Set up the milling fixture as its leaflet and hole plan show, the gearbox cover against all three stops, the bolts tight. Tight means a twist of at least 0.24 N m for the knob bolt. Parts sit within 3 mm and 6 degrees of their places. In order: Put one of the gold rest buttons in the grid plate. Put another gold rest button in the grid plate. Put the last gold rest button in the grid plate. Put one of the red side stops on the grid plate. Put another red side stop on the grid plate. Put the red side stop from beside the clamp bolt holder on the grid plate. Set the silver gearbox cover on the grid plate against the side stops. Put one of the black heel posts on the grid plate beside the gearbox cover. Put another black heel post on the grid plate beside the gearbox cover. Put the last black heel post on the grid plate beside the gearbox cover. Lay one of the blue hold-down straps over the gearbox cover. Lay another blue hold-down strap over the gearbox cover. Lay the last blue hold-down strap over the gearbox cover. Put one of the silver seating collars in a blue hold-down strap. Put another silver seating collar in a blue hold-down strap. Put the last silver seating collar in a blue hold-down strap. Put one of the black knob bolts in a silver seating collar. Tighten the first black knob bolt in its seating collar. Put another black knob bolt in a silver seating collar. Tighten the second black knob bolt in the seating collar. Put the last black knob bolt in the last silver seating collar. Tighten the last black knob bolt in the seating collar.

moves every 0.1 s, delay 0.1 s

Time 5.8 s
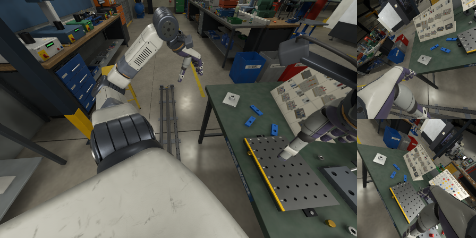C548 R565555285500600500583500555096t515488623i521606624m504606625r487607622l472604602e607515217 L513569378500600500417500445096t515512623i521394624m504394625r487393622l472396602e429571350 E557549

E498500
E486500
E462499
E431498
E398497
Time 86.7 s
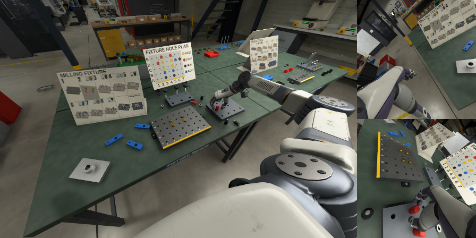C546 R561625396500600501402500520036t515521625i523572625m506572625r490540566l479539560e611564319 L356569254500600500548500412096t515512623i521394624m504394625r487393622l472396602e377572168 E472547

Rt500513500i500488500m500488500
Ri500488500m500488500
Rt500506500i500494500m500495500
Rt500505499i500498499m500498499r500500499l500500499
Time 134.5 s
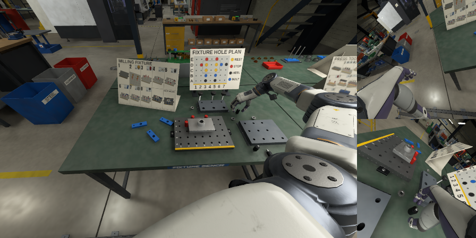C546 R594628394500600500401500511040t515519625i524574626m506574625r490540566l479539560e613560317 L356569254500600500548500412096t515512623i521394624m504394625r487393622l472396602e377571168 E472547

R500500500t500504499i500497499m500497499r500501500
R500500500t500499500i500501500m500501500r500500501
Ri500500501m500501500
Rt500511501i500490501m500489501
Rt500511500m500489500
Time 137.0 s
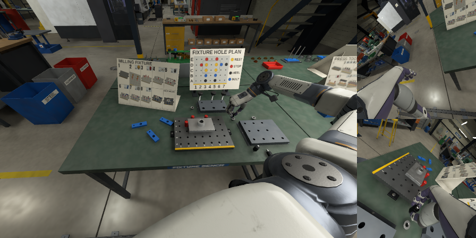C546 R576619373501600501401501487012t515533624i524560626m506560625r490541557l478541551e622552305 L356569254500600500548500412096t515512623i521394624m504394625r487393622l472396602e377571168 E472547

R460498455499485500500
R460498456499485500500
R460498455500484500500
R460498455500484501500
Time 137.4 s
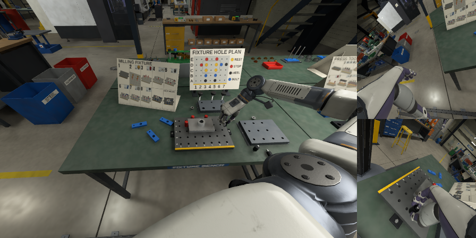C546 R561618356501600500405501467012t515533624i524560626m506560625r490543556l478541551e624550301 L356569254500600500548500412096t515512623i521394624m504394625r487393622l472396602e377571168 E472547

R462498458500485501500
R465498461499487501500
R473502470499490500500
R484509483499494500500
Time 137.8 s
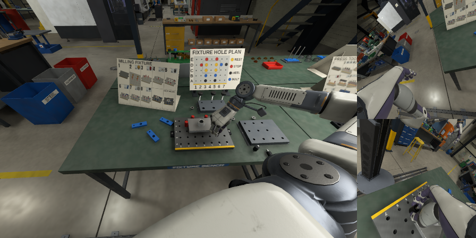C546 R545617338500600500415500448012t515533624i524560626m506560625r490543556l478541551e623550302 L356569254500600500548500412096t515512623i521394624m504394625r487393622l472396602e377571168 E472547

R494512493
hold
hold
hold
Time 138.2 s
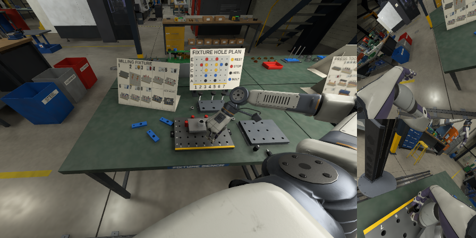C546 R543621334500600500417500445012t515533624i524560626m506560625r490543556l478541551e623551303 L356569254500600500548500412096t515512623i521394624m504394625r487393622l472396602e377571168 E472547

hold
hold
R500501502497500503500
R500502503495500505500t501513496l500501500
R500504503
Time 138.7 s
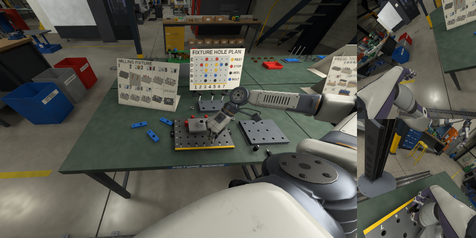C546 R543621335499600499417499445012t515533624i524560626m506560625r490543556l478541551e623551304 L356569254500600500548500412096t515512623i521394624m504394625r487393622l472396602e377571168 E472547

R500505501498500502500
R500507500
R500507499
R500509500
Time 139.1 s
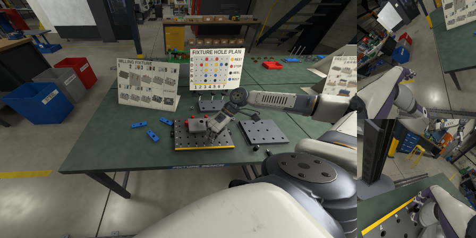C546 R543623335495600495417493445012t515533624i524560626m506560625r490543556l478542551e622552305 L356569254500600500548500412096t515512623i521394624m504394625r487393622l472396602e377571168 E472547

R500510500
hold
R500503500
hold
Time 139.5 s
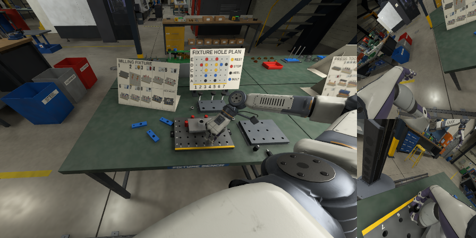C546 R543626335495600495417493445012t515533624i524560626m506560625r490543556l478542551e622553305 L356569254500600500548500412096t515512623i521394624m504394625r487393622l472396602e377571168 E472547

hold
Rt500507498i499496499m500497499
Rt501500500i500499500m500499500
Rt500498500i500502500m500502500
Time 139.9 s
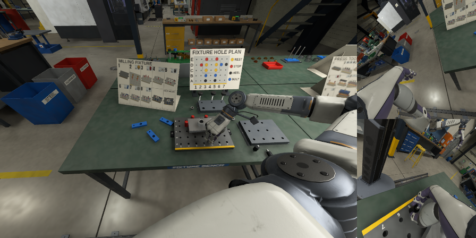C546 R543626335495600495417493445013t515533624i524560626m506560625r490543556l478542551e622553305 L356569254500600500548500412096t515512623i521394624m504394625r487393622l472396602e377571168 E472547

Rt500496500i500504500m500504500
Rt500493500i500508500m500508500r500499502l500499501
Ri500507500m500508500r500497503l501497503
Rt500497500i500504500m500505500r500498506l500499504
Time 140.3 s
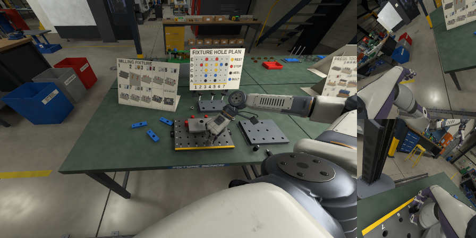C546 R543626335495600495417493445024t515527624i524566626m506566625r490542557l478541551e622553305 L356569254500600500548500412096t515512623i521394624m504394625r487393622l472396602e377571168 E472547

Rr500499504l500499503
Rr500500503l500501504
Rr500500502l501499504
Rr500500502l501499504
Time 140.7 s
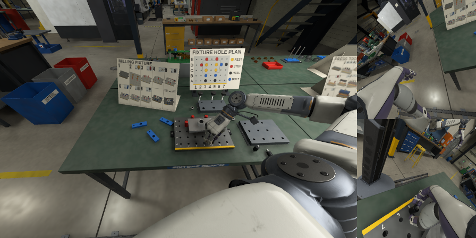C546 R543626335495600495417493445028t515525624i524569626m506569625r490540562l478540556e622553305 L356569254500600500548500412096t515512623i521394624m504394625r487393622l472396602e377571168 E472547

Rr500500502
R500495500r500500502
R500486500r500500502
R500474500r500500502
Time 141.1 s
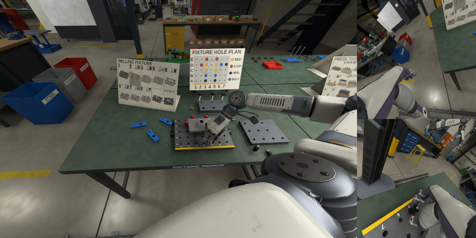C546 R543625335495600495417493445028t515525624i524569626m506569625r490540564l479539559e622553305 L356569254500600500548500412096t515512623i521394624m504394625r487393622l472396602e377571168 E472547

R499464500
R500460500
R500463500
R500470500
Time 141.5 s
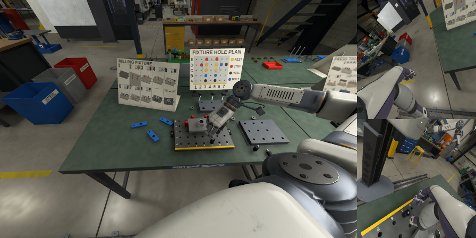C546 R543610335495600495417493445028t515525624i524569626m506569625r490540566l479539559e623550302 L356569254500600500548500412096t515512623i521394624m504394625r487393622l472396602e377571168 E472547

R500478500
R500487500
hold
hold
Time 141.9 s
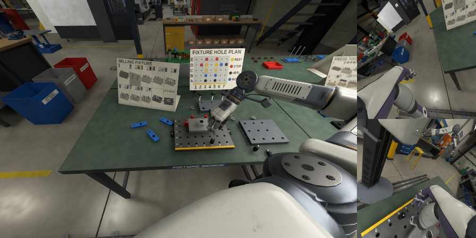C546 R543604335495600495417493445028t515525624i524569626m506569625r490540566l479539559e624549301 L356569254500600500548500412096t515512623i521394624m504394625r487393622l472396602e377571168 E472547

R500500500
hold
R500499500
R500495500e500495500 L500495500e500495500
R500488500e500488500 L500488500e500488500
R500479500e500480500 L500478500e500479500
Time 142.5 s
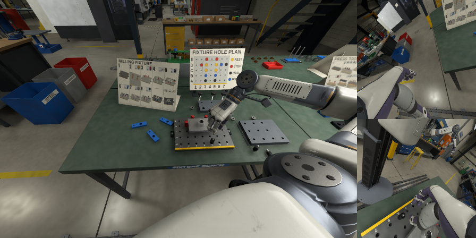C546 R543604335495600495417493445028t515525624i524569626m506569625r490540566l479539559e624548301 L356569254500600500548500412096t515512623i521394624m504394625r487393622l472396602e377570168 E472547

R500473500e500476500 L500473500e499473500
R500471500e500475500 L500471500e499472500
R500473500e500475500 L500473500e499473500
R500476500e500477500 L500476500e500477500
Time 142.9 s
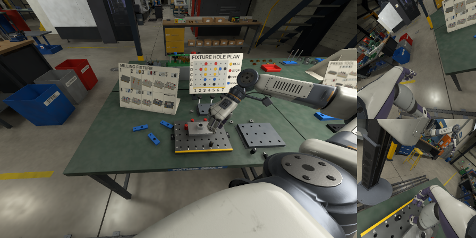C546 R543603335495600495417493445028t515525624i524569626m506569625r490540566l479539559e624549302 L356568254500600500548500412096t515512623i521394624m504394625r487393622l472396602e376570168 E472547

R500478500e500477500 L500478500e500478500
R500481500e500478500 L500481500e501481500
R500488500e500481501 L500487500e502486499
hold
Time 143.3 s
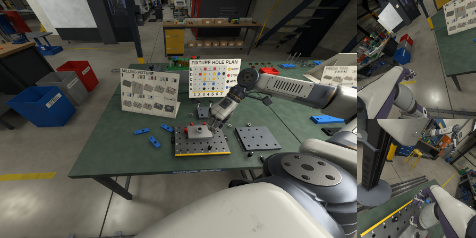C546 R543603335495600495417493445028t515525624i524569626m506569625r490540566l479539559e624549301 L356568254500600500548500412096t515512623i521394624m504394625r487393622l472396602e376570168 E472547

hold
hold
hold
hold
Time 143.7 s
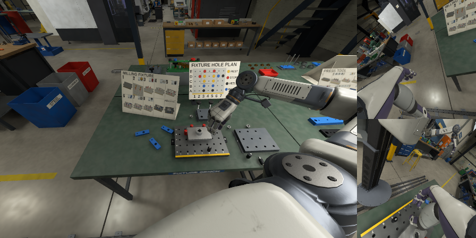C546 R543605335495600495417493445028t515525624i524569626m506569625r490540566l479539559e624549302 L356570254500600500548500412096t515512623i521394624m504394625r487393622l472396602e377572168 E472547

R511506498500503500500t500496500i500504500m500504500
R523514496500506499500
R537523494501510499500
R544528492501512499500
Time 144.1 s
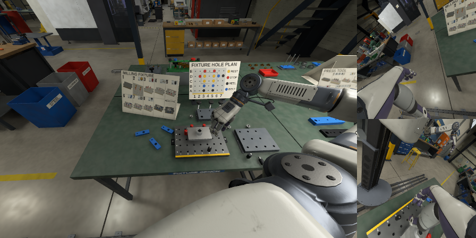C546 R548608334496600495414494449035t515522624i524572626m506572625r490540566l479539559e625548298 L356570254500600500548500412096t515512623i521394624m504394625r487393622l472396602e377572168 E472547

R549531491501514498500
R549532491501514498500
R549532492501514498500
R549532493501514498500
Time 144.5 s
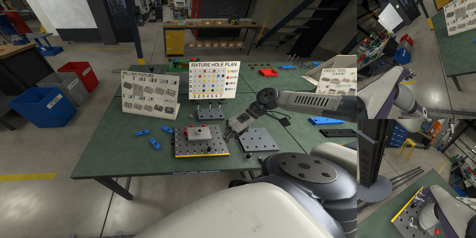C546 R566620332497600497406496465036t515521624i524573626m506573625r490540566l479539559e629540285 L356570254500600500548500412096t515512623i521394624m504394625r487393622l472396602e377572168 E472547

R549532492502514498500
R548531492502513498500
R545529492501512498500
R540526494501511499500
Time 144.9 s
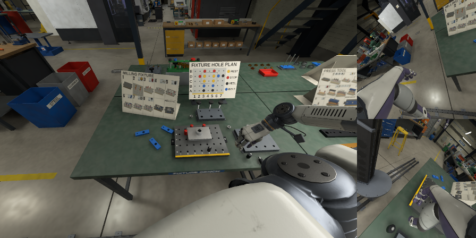C546 R585632329499600499402499483036t515521624i524573626m506573625r490540566l479539559e631536277 L356570254500600500548500412096t515512623i521394624m504394625r487393622l472396602e377572168 E472547

R531520495501509499500
R521514497501506499500
R511507498500503499500
hold
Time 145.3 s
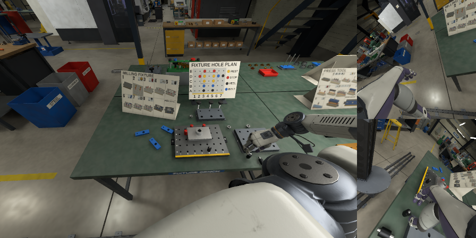C546 R596639327500600500400500493036t515521624i524573626m506573625r490540566l479539559e631536274 L356570254500600500548500412096t515512623i521394624m504394625r487393622l472396602e377572168 E472547

hold
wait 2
R499511500
R498521499
R498527500
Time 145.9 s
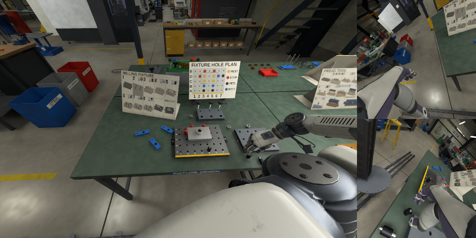C546 R596642327500600500400500494036t515521624i524573626m506573625r490540566l479539559e631538276 L356570254500600500548500412096t515512623i521394624m504394625r487393622l472396602e377572168 E472547

R499523501
R499514501
hold
R500500499
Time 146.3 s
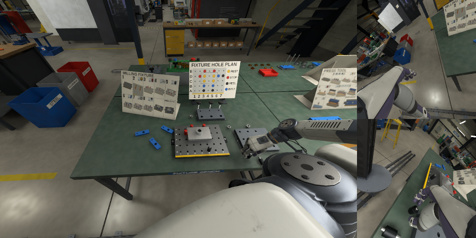C546 R596649327500600500400500494036t515521624i524573626m506573625r490540566l479539559e631541279 L356570254500600500548500412096t515512623i521394624m504394625r487393622l472396602e377572168 E472547

hold
hold
Rt500513500i500487500m500488500
hold
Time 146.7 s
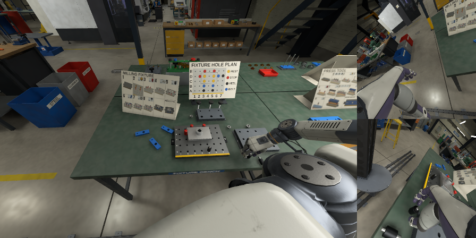C546 R596649327500600500400500494036t515521624i524573626m506573625r490540566l479539559e631541280 L356570254500600500548500412096t515512623i521394624m504394625r487393622l472396602e377572168 E472547

Rt500513500i500486500m500487500
Rt500504499i500493499
Ri499497499m500499499
Rt501508497i499496498m500498498r500500498l500500499
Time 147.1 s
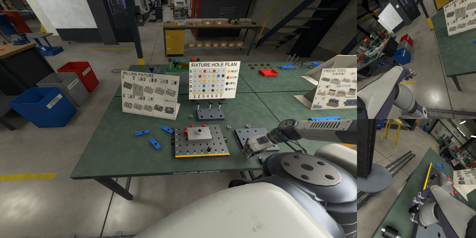C546 R596649327500600500400500494014t515531625i524560626m506561626r490540566l479539559e631541280 L356570254500600500548500412096t515512623i521394624m504394625r487393622l472396602e377572168 E472547

Rt502515496i498495498m500496497r500500497l501500497
Rt502515495i499493497m500494497
Ri498492497r500500497
Rm500493497r500500497l500500497
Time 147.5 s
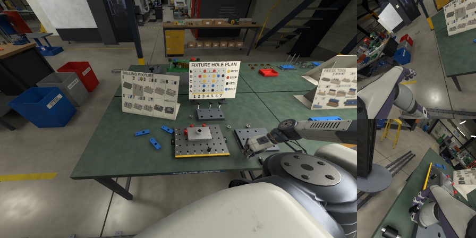C546 R596649327500600500400500494012t515533624i524560626m506561625r490540563l479539557e631541280 L356570254500600500548500412096t515512623i521394624m504394625r487393622l472396602e377572168 E472547

hold
Rt501514496r500500497
R500493500r500500497l500501498
R500481500
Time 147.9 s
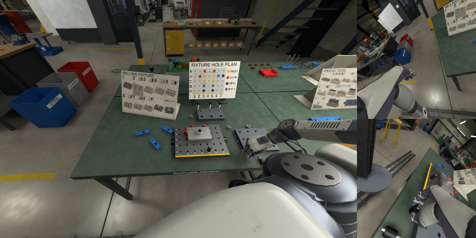C546 R596649327500600500400500494012t515533624i524560625m506560625r490540560l479539554e631541280 L356570254500600500548500412096t515512623i521394624m504394625r487393622l472396602e377572168 E472547

R497466500
R492453500501498500500r499501498l500501498
R480453501500494500500
R465464503500490500500
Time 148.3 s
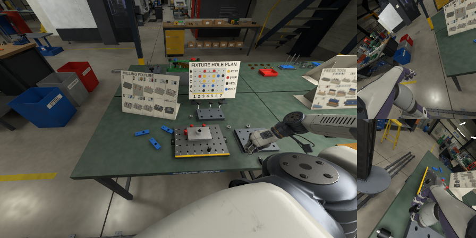C546 R593633327500600501400500491012t515533624i524560625m506560625r490541557l478541551e631534272 L356570254500600500548500412096t515512623i521394624m504394625r487393622l472396602e377572168 E472547

R451480506499487500500r500502499l500501499
R444492507500485500500
R441498507500484500500
R440500507500484501500
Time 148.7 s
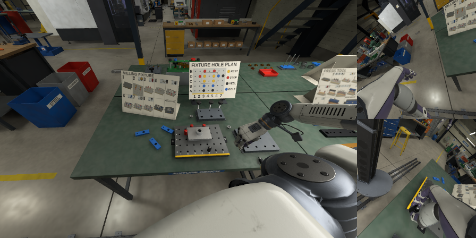C546 R573628329501600500404501472012t515533624i524560625m506560625r490542556l478542551e630536280 L356570254500600500548500412096t515512623i521394624m504394625r487393622l472396602e377572168 E472547

R441500506500484501500
R441500506500484501500
R441499506500484500500
R440499506500484500500
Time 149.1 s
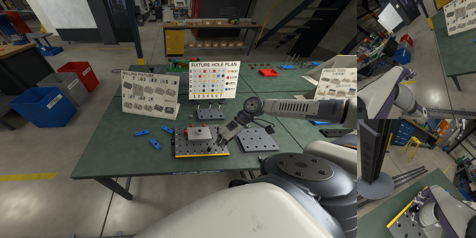C546 R553628331500600500411500455012t515533624i524560625m506560625r490543556l478542551e627544293 L356570254500600500548500412096t515512623i521394624m504394625r487393622l472396602e377572168 E472547

R441501506500483500500
R442504506500484500500
R450513506500486501500
R463525504500490501500
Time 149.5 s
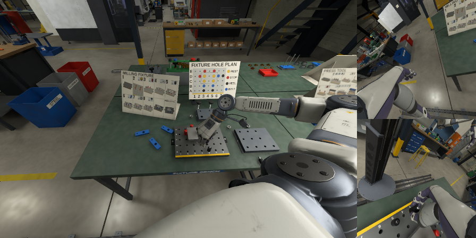C546 R529630333500600500424500435012t515533624i524560625m506560625r490543556l478542551e614561315 L356570254500600500548500412096t515512623i521394624m504394625r487393622l472396602e377571168 E472547

R478531502500494500500
R490528500
R498517500
R501508499
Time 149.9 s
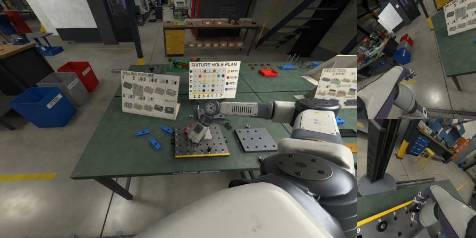C546 R523640333500600500427500431012t515533624i524560625m506560625r490543556l478542551e608567321 L356570254500600500548500412096t515512623i521394624m504394625r487393622l472396602e377572168 E472547

hold
R500500500
hold
hold
R500501500499500502500
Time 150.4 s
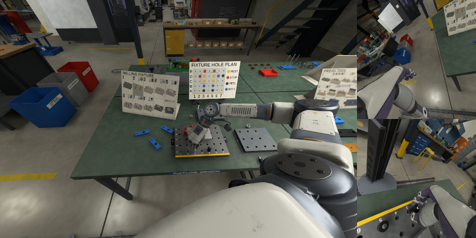C546 R523641333500600500427500431012t515533624i524560625m506560625r490543556l478542551e608568321 L356570254500600500548500412096t515512623i521394624m504394625r487393622l472396602e377572168 E472547

R501502500498500503500
R501504500
R501506500499500501500
R500507500
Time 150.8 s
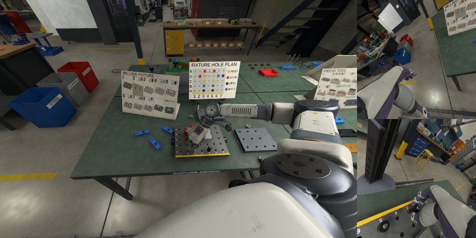C546 R523642333497600498427497431012t515533624i524560625m506560625r490543556l478542551e608568320 L356570254500600500548500412096t515512623i521394624m504394625r487393622l472396602e377572168 E472547

R500507500
R499508500
R500510500
R500508500
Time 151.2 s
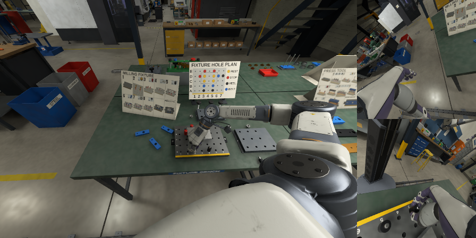C546 R523645333497600498427497431012t515533624i524560625m506560625r490543556l478542551e608569321 L356570254500600500548500412096t515512623i521394624m504394625r487393622l472396602e377572168 E472547

hold
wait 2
Rt500507498i500496499m500497499
Rt501500500i500499500m500499500
Rt500498500i500502500m500502500
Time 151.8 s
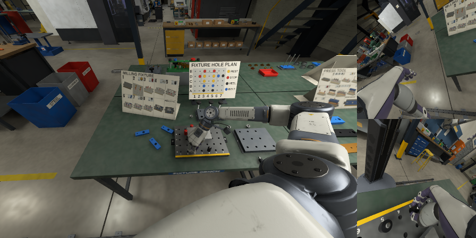C546 R523647333497600498427497431012t515533624i524560625m506561625r490543556l478542551e607570321 L356570254500600500548500412096t515512623i521394624m504394625r487393622l472396602e377572168 E472547

Rt500496500i500504500m500504500
Rt500493500i500509500m500508500r500499502l500499501
Rr500497503l501498505
Rt500497500i500505500m500504500r500498506l500499504
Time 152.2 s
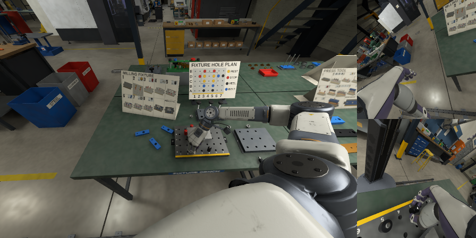C546 R523646333497600498427497431024t515527624i524566626m506566625r490542557l478541551e607570321 L356570254500600500548500412096t515512623i521394624m504394625r487393622l472396602e377572168 E472547

Ri500501500r500499504l501498504
Rr500500503l500499504
Rr500500502l501499504
R500493500r500500502l500501503
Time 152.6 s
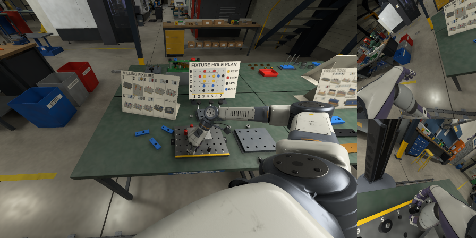C546 R523646333497600498427497431028t515525624i524569626m506569625r490540562l478539558e607570321 L356570254500600500548500412096t515512623i521394624m504394625r487393622l472396602e377572168 E472547

R500480500r500500502l501500502
R500464500r500500502
R500451500r500500502
R500446500r500500502
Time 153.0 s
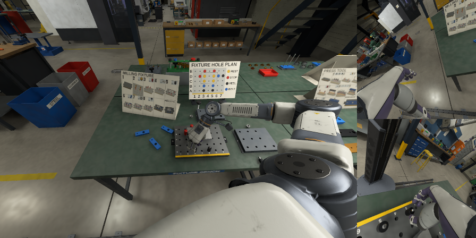C546 R523635333497600498427497431028t515525624i524569626m506569625r490540565l479539560e609566319 L356570254500600500548500412096t515512623i521394624m504394625r487393622l472396602e377572168 E472547

R500447500
R500457500
R500468500
R500481500
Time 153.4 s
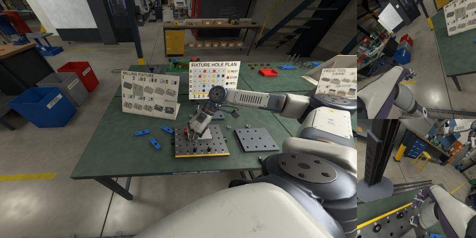C546 R523618333497600498427497431028t515525624i524569626m506569625r490540566l479539560e612562318 L356570254500600500548500412096t515512623i521394624m504394625r487393622l472396602e377572168 E472547

R500491500
hold
hold
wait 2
R499500500500499500500
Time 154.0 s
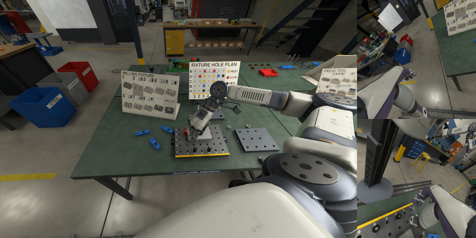C546 R523615333497600498427497431028t515525624i524569626m506569625r490540566l479539560e612561318 L356570254500600500548500412096t515512623i521394624m504394625r487393622l472396602e377572168 E472547

R497499500500498501500
R494498500501497502500
R492497500501497503500
R490496500502496504500
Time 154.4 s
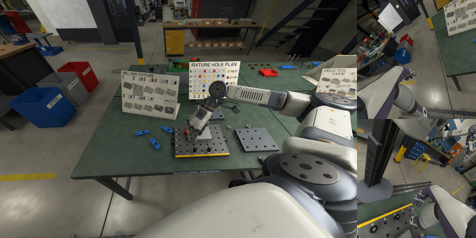C546 R521615333496600498429496429028t515525624i524569626m506569625r490540566l479539560e611562319 L356570254500600500548500412096t515512623i521394624m504394625r487393622l472396602e377572168 E472547

R488495500502495505500e494508505
R486494500502494505500e492513506
R484494500503493506500e492514506
R482492500503493508500e490516506 L500500500
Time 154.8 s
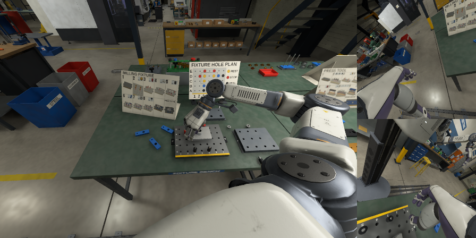C546 R516612333489599501436493424028t515525624i524569626m506569625r490540566l479539560e608566321 L356569254500600500548500412096t515512623i521394624m504394625r487393622l472396602e377571168 E472547

R481491500503493509500e490518505
R481490500503493510500e490521504
R481490500504493511500e490524502
R482490500504493512500e490526500
